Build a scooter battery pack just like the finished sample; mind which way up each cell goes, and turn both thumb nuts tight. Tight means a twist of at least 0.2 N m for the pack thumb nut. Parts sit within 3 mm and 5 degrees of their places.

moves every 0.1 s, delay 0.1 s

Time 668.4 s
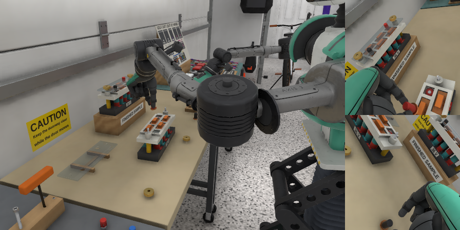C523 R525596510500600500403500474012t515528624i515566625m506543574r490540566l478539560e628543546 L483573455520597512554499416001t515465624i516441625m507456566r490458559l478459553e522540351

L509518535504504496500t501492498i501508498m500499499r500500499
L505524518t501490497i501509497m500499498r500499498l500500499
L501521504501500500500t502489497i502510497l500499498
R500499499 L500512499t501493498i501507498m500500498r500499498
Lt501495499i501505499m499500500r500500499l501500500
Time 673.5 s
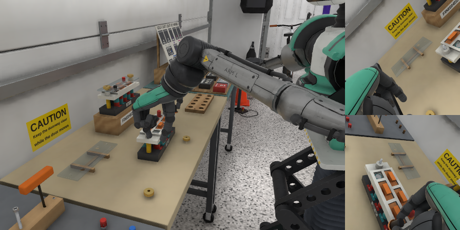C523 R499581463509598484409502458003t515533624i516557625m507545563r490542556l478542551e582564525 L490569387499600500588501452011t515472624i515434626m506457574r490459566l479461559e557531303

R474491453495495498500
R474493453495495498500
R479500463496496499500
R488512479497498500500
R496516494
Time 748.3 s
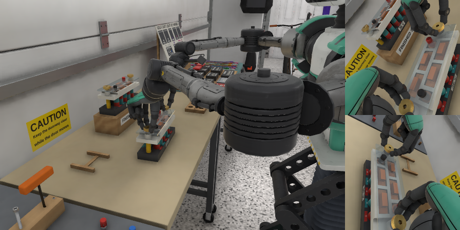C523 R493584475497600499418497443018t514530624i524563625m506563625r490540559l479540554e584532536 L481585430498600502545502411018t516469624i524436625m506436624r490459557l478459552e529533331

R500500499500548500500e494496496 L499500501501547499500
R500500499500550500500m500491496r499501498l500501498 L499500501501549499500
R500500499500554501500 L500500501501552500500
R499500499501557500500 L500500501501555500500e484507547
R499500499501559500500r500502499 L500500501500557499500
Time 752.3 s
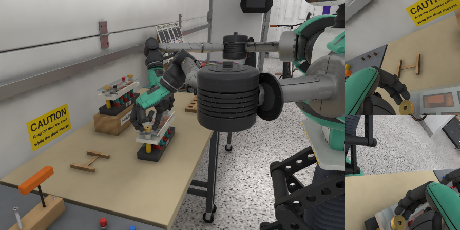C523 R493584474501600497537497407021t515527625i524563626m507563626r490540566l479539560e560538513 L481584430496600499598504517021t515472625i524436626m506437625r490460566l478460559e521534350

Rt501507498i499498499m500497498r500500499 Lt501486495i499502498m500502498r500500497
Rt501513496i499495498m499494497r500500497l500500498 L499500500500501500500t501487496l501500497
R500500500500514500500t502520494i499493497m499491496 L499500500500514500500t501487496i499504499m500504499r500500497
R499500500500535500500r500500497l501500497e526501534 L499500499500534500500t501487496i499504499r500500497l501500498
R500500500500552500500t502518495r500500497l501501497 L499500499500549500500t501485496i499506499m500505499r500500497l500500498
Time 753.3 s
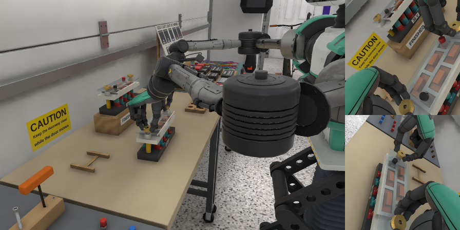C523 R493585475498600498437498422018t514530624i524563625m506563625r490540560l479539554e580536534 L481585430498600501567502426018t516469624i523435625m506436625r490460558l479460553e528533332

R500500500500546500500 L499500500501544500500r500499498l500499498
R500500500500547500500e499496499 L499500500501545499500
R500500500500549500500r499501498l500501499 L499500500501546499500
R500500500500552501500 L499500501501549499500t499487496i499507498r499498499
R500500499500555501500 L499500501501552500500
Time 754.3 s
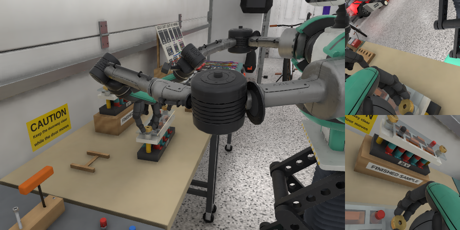C523 R493584474497600502432497574018t514530624i524562625m506562625r490543556l478542551e567532522 L480585430503600503422504437018t516469624i523435625m505436624r490457556l478458551e520539360

R501499500501502499500
hold
hold
hold
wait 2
Lt499487496m501506498
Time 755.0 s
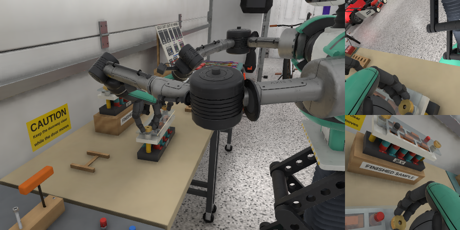C523 R493584474498600503435496576018t514529624i524562625m506562625r490543556l478542551e565533520 L481585430503600502420504440018t515469624i523436625m505436624r490457556l478458551e520538364

R501499500
hold
hold
R501497500t502510497i499495498m500495498 L501497500t499492498i500504499m500503499
R501494500500497500500t500502500i500499500m500499500 L501495500500497500500t500499500i500501500m500501500
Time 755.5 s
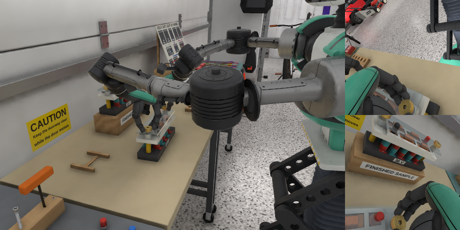C523 R493584474498600503435496576018t514530624i524562625m506562625r490543556l478542551e565533520 L481585430503600502420504440018t515469624i523436625m506436624r490457556l478458551e520538364

R501494500500478500500t500499500i500501500m500501500e514493516 L500495500500479500500t500501500i500499500m500499500e503498473
R501495500499457500500t500498500i500501500m500501500e529493530 L501496500500459501500t500501500i500498500m500499500e507500450
R502498500499445500500i500502500m500502500e538496536 L501497499500447501500t500501500i499498500m500498500e512500439
R502499500499442500500t500498500i500503500m500503500 L501499499500444500500t500502500i500498500m500497500
R501500500500443500500t500497500i500505500m500505500r500498502l500499502 L500500499501445500500t501502500
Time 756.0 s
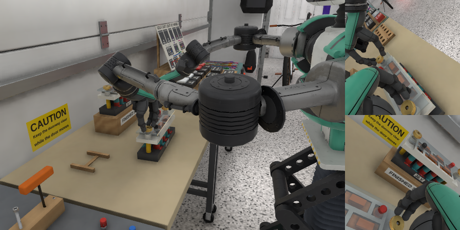C523 R493583474498600502404497529023t515527624i524565625m506565626r490543556l478542551e574531529 L481583430501600502463502407023t515472624i523433625m506434625r490457556l478458551e522538348

R500500500499444500500i499505500m501505499r500499504l501498503e525498517 L500499500501446501500t500502500i500499500e516487460
R500500501499447501500r500498507l501498506 L501499500501449501500t500502500i500499500m500499500r500501502l500501501
R500498501498451501500i500501500l500499503 L501499500501453501500t500502500i500499500m500499500r500502506l501502506
R500500501498453500500r500499503l500500502 L501500500501455500500m500498500r500501504l500501504e504499493
R499500500499452500500m500500501r500500502l500500502 L500499501501454501500i500499500r501503504l500501503e500511501
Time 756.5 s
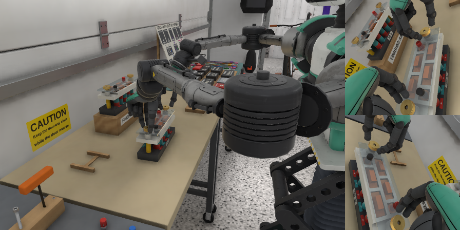C523 R493583474498600499418498443031t514524624i524570626m507570625r490541562l478540556e584531536 L481583430499600502547503412029t515475624i523431625m506432625r490459559l478460554e528533331

R499501500499451500500r500500502 L500500501500452501500t500501500r501502504l500500502
R499500499499448500500r500500502 L500500501500449501500
R499500500499444499500r500500502l500500502e462508467 L499499500500446500500r500500502
R500502499499442499500 L500502500499444500500r499499502l501501503
R500504499500445499500r500499501 L499504500499447500500e484498546
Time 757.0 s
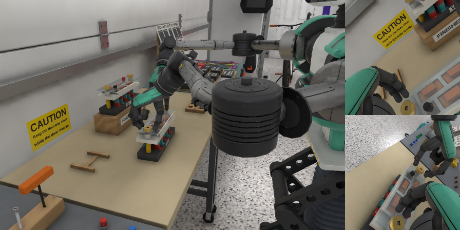C523 R493583475500600497493497400031t514524624i524570625m506570626r490541565l478540559e572537528 L481583430497600502598503478031t515476624i523431625m506430625r491461564l478460557e526536337

R500504499500464500500l501499501 L500504500499465501500l500500502e490497533
Lr500500501l500500501
L502499499498497500500
R502500499501500499500
hold
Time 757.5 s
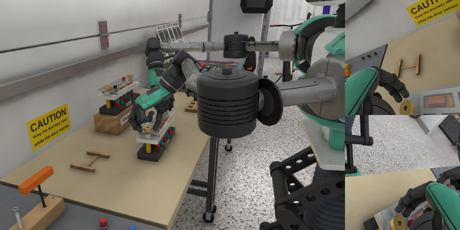C523 R493584474501600497534497406031t514524624i524570625m506570626r490540566l479539560e561537515 L481584430496600499598504519031t515476624i523431625m506430625r490460566l478461560e521536350

hold
R500499500500500500500
R500499500t501502500i500497500m500496500 L500500500t500498500i501502500m500502500
R500499501500501500500t501508500i500495500m500494500 L500500500500501500500t500492500i501507500m500508500
R500500501500502500500t500510500i500495500 L500500500500503500500t500499500i500501500m500500501
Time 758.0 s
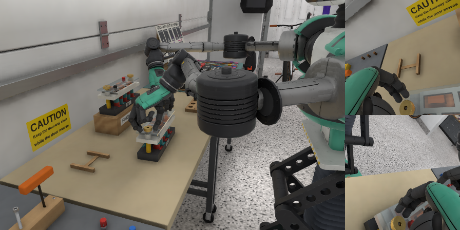C523 R493584474501600497534497406028t515525624i524568626m506568626r490540566l479539560e561537515 L481584430496600499598504519029t515475624i524432625m506431625r490460566l478461560e521536350

R500501501500502500500t500499500i500494500m500494500 Lt501493499i499503500m500502500r500499499l500500499
Ri500494500m500499500 Lt501488497i499503499m500503498r500500497l501500497
Rt501504499i499499500m500497499 Lt502484495i499507498m499507497
R500500500500504500500t501513497i499497498m500495497r500501498l500501498 L499500499500503500500r500500497l501499497
R500500500500522500500t502519496i499494498m499493497r500500497l501500497 L499500500500521500500t501484495i499507498m500505498r500500497l501499497
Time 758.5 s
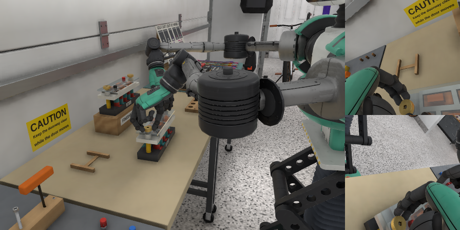C523 R493584474501600497532497405021t515527624i524563626m507564626r490540566l479539560e561537515 L481585430497600499599504516019t515470624i523436625m506436624r490460564l479461557e521536349

R500500500501542500500t501516496i499493498m499492497l501500497e533500539 L499500499500541500500t501485496m500505499r500500497
R501500500500554501500t501516496r500500497l501500497 L499499499501553500500r500500497l500500498
R501500500500555501500t502516495i498492497m500491496r500500497 L499499499501555500500r500500497l500500498e516497462
R500500500499553501500l500500498 L499500499501552500500l500500498
R500500500499550501500r500500497l500500498e528484521 L499500499501549500500r500499497l500499498
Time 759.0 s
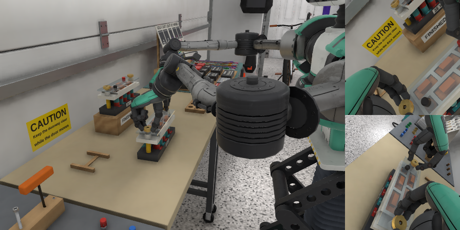C523 R493584474499600498459498409018t514530624i524562625m506564625r490540561l479539555e576537530 L481585430497600501584503446018t516469624i523436625m506437624r490460559l479460553e527536335

R500500500499547501500l500500498 L499500500501546500500
R500500500500545500500 L499500500501545500500
R500500500500546500500r500501498l500501498 L499500500501545500500
R500500500500548500500 L499500500501547499500t499486496r500498499l500499499
R500500500500550501500 L499500500501549499500
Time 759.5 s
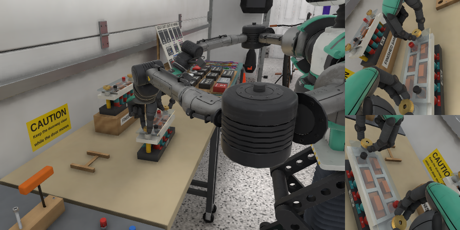C523 R493585474497600499406497466018t514530624i524563625m506564625r490540558l479540553e584530536 L481585430499600503521503402018t516469624i523436625m506437624r490459557l478459552e528537332

R500500500500553500500r499501499l500501499 L499500500500552499500
R499500500500556500500 L499500501500554500500e483503550
R499500500501557500500 L500500501500556500500
R500500500501555500500t502516495r500501499l500501499 L500500501500554500500
R500500501501538500500 L501500501500537499500
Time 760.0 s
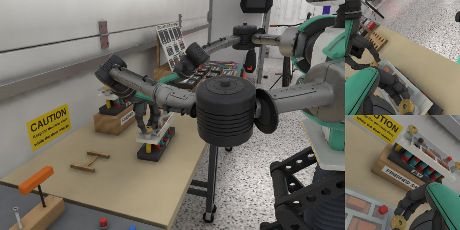C523 R493584474497600502416496554018t515530624i524563625m506564625r490541557l478541551e572530528 L481585430502600503436503423018t515469624i523435625m506436625r490457556l478458551e521540352

hold
R501499501501504499500
hold
hold
R501497500t501510498i499496499m500496499r500501500 L501497500t500492498i500504499m500503499
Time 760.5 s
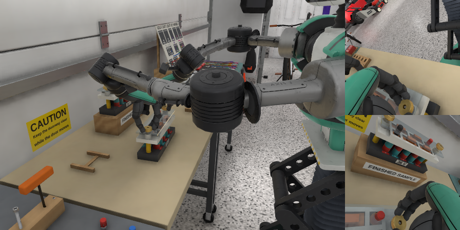C523 R493584474497600503432496573018t514530624i524562625m506563625r490542556l478542551e566531521 L481585430503600502420504439018t515469624i523436625m506436625r490457556l478458551e520539364

R501494501500496500500t500501500i500499500m500499500r500501500 L500494500499497500500t500499500i500501500m500501500
R501494501500478499500t500499500i500501500m500501500r500499500e514493516 L500495501500480500500t500501500i500499500m500499500e503497474
R501496501500458500500t500499500i500501500m500501500r500499500e528493528 L501496500500460501500t500501500i500498500m500499500
R502498500500446500500t500499500i500502500m500503500e536497533 L502498498500447501500t500502500i499498500m500497500
R502499500499443500500t499499500i500503500m500503500 L502499499500445500500t500502500i500498500m500497500
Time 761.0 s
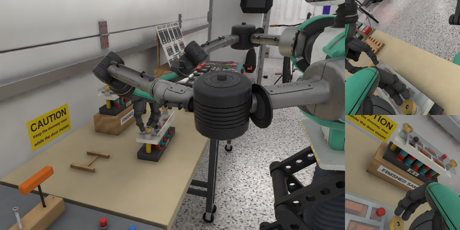C523 R493583474497600502406497535023t515527625i524564625m506565625r490542556l478542551e574529530 L480583430501600502454502411023t515472624i524433625m506435625r490457556l478458551e522539349

R501500501499445500500t500497500i500504500m500504500 L501500500501447500500t500503500m500497500
R500500501499448500500r500500501l500500501e522498515 L500499500501449500500t500503500m500498500r500500503l500501503
R500500501499451500500i500502500r500499502 L500499500501452500500t500503500i500499500m500498500r500501504
R500499500499452500500i500502500m500501500r500499506l501497503 L501499500501454501500i500499500r500503504l501502506
R500499500499453500500m500501500r500499505l500499504 L501500500501456501500i500499500r500502505e505496491
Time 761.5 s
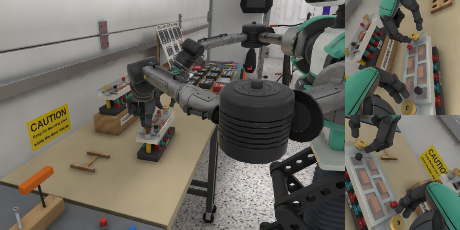C523 R493583475498600500410498457029t515524625i524568625m506569625r490541558l478542552e583529536 L481583430500600502530502405029t515475624i524432625m506431625r490458559l478459553e527536333

R499499500499453500500l501498506 L501500501501455501500i500499500r499500504l500500503e502510499
R499500500498452500500r500500502 L500500501500454500500r500500504l500500502
R499501499498449499500r500500502l501499504 L500500501500451500500r500500502l500500502
R499501500499446499500r500500502 L499500501499447500500r500500502
R500502499499444500500r500500502 L500502501499445501500
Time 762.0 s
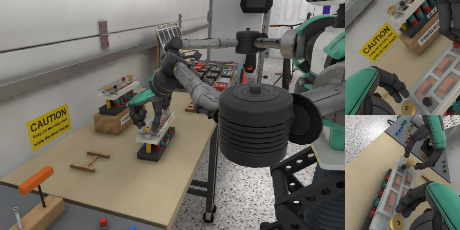C523 R493583475499600497472497404030t515524625i524569625m506570625r490540563l479539558e577535531 L481583430498600502589503455030t514476624i524430625m506431625r490460565l478460559e528538334

R500504499499444500500r500500502 L500504500499445501500r500500501l500501501e484501544
R501504499500460500500 L500504500499461501500e489497534
R501501499501481499500 L500501499499481500500
L501500499
R501499499
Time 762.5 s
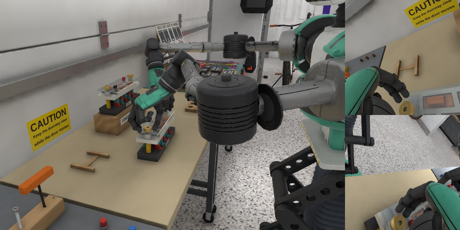C523 R493584475501600497535496406030t515524625i524569625m506570625r490540566l479539559e561537515 L480585430496600500599504517030t514476624i524430625m506431625r490460566l478461560e522538349

hold
R500500500500500500500
Rt500503500i500499500m500498500 Lt501499500i500501500m501501500
R500500500500501500500t500506500i500493500m500493500 L500500500500502500500t501493500i500507500m501506500
R500500500500503500500i500490500m500493500 L501500500500503500500t500495500i500506500m500505500
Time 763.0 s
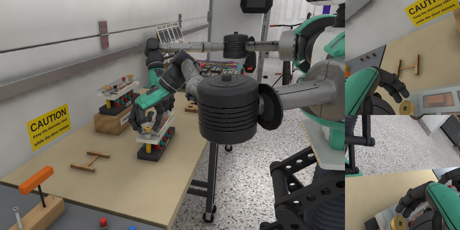C523 R493584474501600497535497406028t515526625i524569625m506569625r490540566l479539559e561537514 L481585430497600499599503517029t515475624i524431625m506431625r490460566l478461560e522538350

Rt500503500i500495500 Lt500495499i500502499m500502499l501500499
Rt500500499i500495500m500499500 Lt501490497i499502499m500502499r500500497l501500497
Rt501508498i499499499m500497498 Lt501485495i499504498m500504498
R500500500500501500500t502515496i499496498m500494497r500500497l500500498 L499500499500502500500r500500497
R500500500500517500500t502520494i499494497m500492496 L499499499500516500500t501485496i500506498m499506498r500500497l501499497
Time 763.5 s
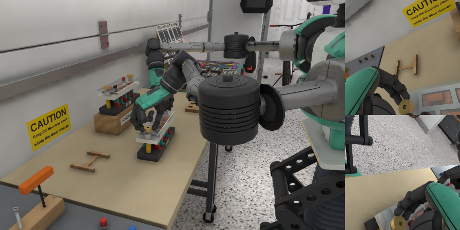C523 R493584474501600497533497406020t515528624i524562625m506564625r490540566l479539559e561537515 L481585430497600500599503514019t515470623i523436624m506436624r490460563l479461557e522538349

R500500500500538500500i499493498r500500497l501500497e529501536 L499499499500535500500
R500499500500552500500t502517495r500500497l501501497 L499499499500548500500i499505499m500505499r500500497
R501499500500555501500m499492497r500500497 L499499499500552500500i499505499m500504499r500500497l500500498
R500499500500554501500i498492498m499491497r500500497l500500498e537490532 L499499499501551500500l500500498e513497470
R500500500499551501500r500500497l500500498 L498500499501549500500t500486496m500505498r500499497l500500498
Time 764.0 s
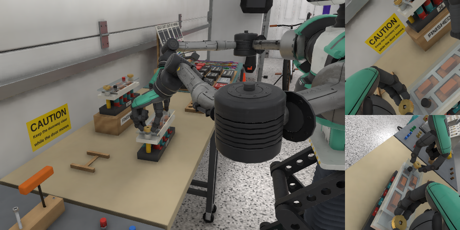C523 R493585475499600498464498407018t514530624i524562625m506564625r490540560l479540555e574537529 L481585430498600500587502451018t516469624i523436624m506437624r490460559l479460554e526538336

R500500500499548501500 L498500500502546500500l500499498
R500500500500546501500r500501498l500501498 L498499500501544500500
R500500500500545500500 L498500500501543500500
R500500500500546500500 L499500500501543500500t499487496i499507498r499499499l500499499
R500500500500548500500i499492497r499501499l500501499 L499500501501545500500
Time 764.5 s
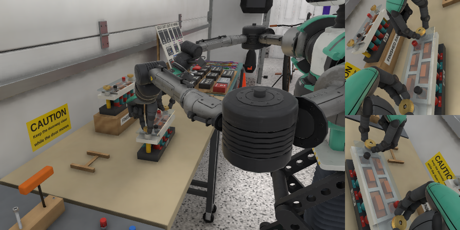C523 R493585474497600499408497461018t515531624i523563625m506564625r491541558l479541552e584531537 L481585430499600502528502404018t516469624i524436625m506437624r491459557l479459551e528538332

R500500500500551500500 L499500501501548500500
R499500500500554500500 L499500501501551499500r500498499e485503541
R499500500501556500500r500501499l500501499 L499499501500552499500
R500500500501556500500 L500499501500552500500
R501500500501541500500e471501471 L500499501500539500500
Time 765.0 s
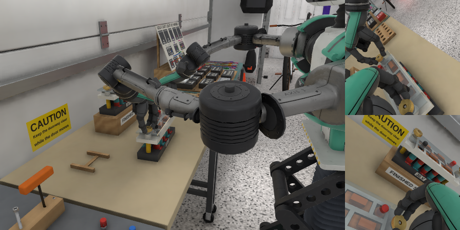C523 R493585474497600501412496548018t515530624i524562625m506563625r490542556l478542551e574530529 L480585430502600502448503415018t516469624i524436625m506436624r490457555l478459551e522541348

R501500501501520499500
R501499501 L501499500500505500500
L501499500500501500500
hold
hold
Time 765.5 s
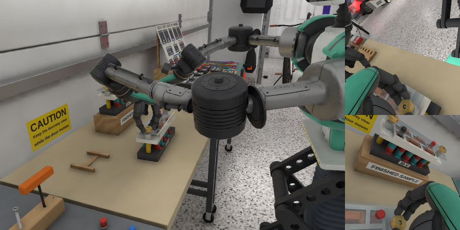C523 R493585474497600503428496569018t515530624i524562625m506563625r490542556l478542551e567530522 L480585430503600503428504431018t516469624i524436625m506436624r490457555l478459551e520541359

R501497500t501510497i499495498m500495498 L501497501t499492498i499504499m500504499
R501494500500497500500t500502500i500499500m500499500 L501494501500497500500t500498500i500501500m500501500
R500494501500478500500t500499500i500501500m500501500 L501494501500478500500t500501500i500499500m500499500
R501495501500456500500t500499500i500501500m500501500 L501496500500457501500t500501500i500499500m500498500e509501451
R502498501500443500500t500499500i500502500m500502500 L501498499500445501500t500501500i500498500m500497500e515499441
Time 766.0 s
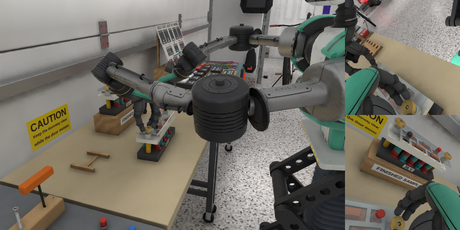C523 R493583474498600502417497555022t516527625i524563625m506564625r490542556l478542551e568530524 L480584430502600502442503419021t515471624i524434625m506436625r490457555l478459551e521541356

R502499501499441500500t499499499i500503500m500503500 L502498499500443500500t500502500i500498500m500497500
R501501501499445500500t500496500i500505500m500505500r500499502l500499501e528498520 L501500500501447500500i500498500
R500501501499450500500r500497503l501498504 L500500501501452500500t500503500m500498500r500502502l500501501
R499500500499453500500r500499506l500499503 L500500501501455501500t500503500i500499500r500501504l500501503
R499499500498454500500t500499500r500499504l501498505 L501499500501457500500i500499500m500498500r500503505l501502507
